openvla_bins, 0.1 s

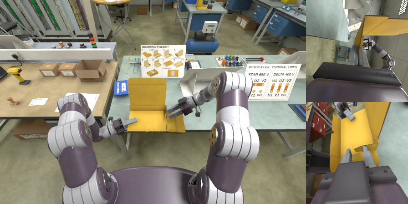R 101 66 746, -82 46 35, -1 -61 79, 36. L -110 114 772, 91 -32 27, 0 -64 -77, 7. Base. Head 0 50. Camera 828, 0 -64 -77

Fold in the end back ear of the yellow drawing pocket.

121 128 129 128 128 128 98 128 128 128 128 127 127 1 128 128 128 128 128
